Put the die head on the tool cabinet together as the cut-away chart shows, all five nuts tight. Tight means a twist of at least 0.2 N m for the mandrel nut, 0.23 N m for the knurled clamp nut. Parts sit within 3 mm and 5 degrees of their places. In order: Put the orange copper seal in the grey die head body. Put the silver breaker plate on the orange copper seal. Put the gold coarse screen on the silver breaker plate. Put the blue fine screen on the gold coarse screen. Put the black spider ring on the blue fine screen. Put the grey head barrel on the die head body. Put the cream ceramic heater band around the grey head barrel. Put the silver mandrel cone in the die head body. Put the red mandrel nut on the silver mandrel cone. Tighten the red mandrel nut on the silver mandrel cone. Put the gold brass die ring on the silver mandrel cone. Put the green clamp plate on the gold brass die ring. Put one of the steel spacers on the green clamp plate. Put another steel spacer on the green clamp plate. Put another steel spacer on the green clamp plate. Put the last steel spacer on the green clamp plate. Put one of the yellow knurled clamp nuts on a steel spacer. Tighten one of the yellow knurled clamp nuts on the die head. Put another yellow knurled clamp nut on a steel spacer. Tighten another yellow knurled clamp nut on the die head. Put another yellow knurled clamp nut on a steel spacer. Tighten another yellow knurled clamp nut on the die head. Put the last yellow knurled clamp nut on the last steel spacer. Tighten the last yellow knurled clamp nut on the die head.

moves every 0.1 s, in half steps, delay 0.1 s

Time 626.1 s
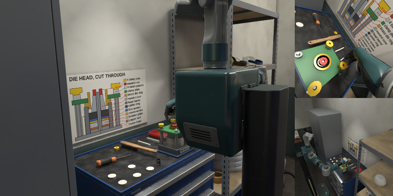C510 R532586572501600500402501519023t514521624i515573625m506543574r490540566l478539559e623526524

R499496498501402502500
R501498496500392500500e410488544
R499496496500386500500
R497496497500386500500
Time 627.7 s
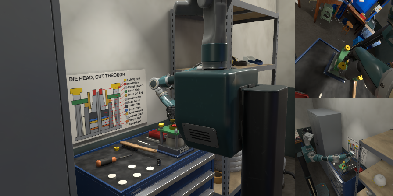C510 R532586572500600499568500427014t514526624i515567625m506543574r490540566l478539559e573520539

R501500496502506499500t502513496i503485495m500500497r500500497l501500498
R501500496502542499500t503521493i504477492e500504500
R501498496500584500500m500500497r500500497l501500497
R501498497501608502500t503521493m500500497r500500497
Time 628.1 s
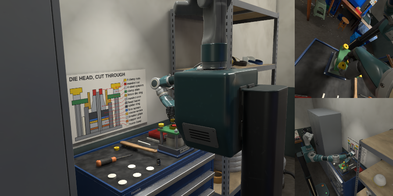C510 R532586572500600500552500415011t514528624i516565625m506543571r490540563l479539557e574520539

R501498497501614502500m500500497r500500497l500500498e559510498
R501498496500616500500m500500497r500500497l500500498
R501498496500616500500
R501498497501614502500m500500497r500501497l500501498e601502480
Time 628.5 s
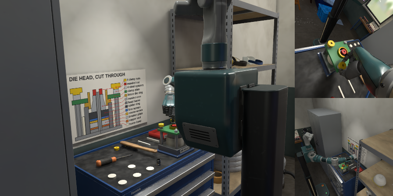C510 R532586572501600500474500404011t514528624i516565625m507544568r490540560l479540555e585522538

R501496496501614502500
R501498496501616502500t504520494m500500497l500501498
R501498496501616502500
R501498496503606501500m500501498r499501499l500501498
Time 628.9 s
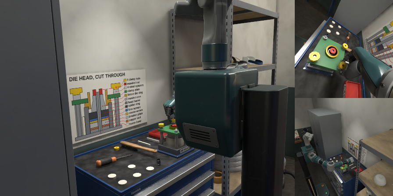C510 R532586572501600499411500454011t514528624i516565625m507544564r490541558l479541552e607523533

R501498496503596501500e565506461
R501498496503588501500
R501498496501582502500t504520493r500501499
R501498496500578500500
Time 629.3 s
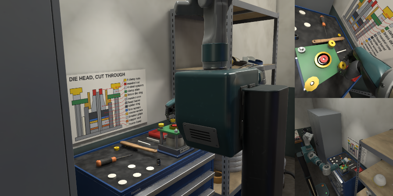C510 R532586572500600499404500527012t514528624i516565625m507545563r490542557l478542551e624526524

R501500496502576499500
R501498496502578499500
R501498496502578499500
R501498496502582499500
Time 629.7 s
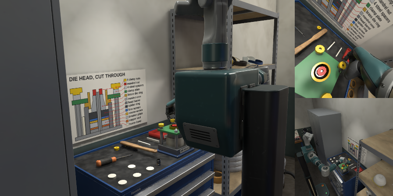C510 R532586572500600499433501574011t515528624i516565625m507545563r490542556l478542551e625526523

R501498496502592499500
R499498496502600499500
R499498496501606497500
R499498496499610498500
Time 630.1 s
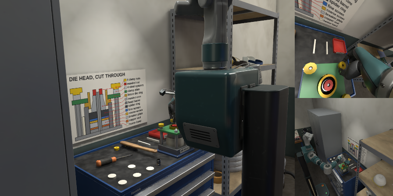C510 R532586572499600500486500599012t515528624i516565625m507545563r490542556l478542551e619524527

R499498496499614498500
R499500496499616498500t504521494r500501500
R499500496499616498500e400492528
R499498496499614498500
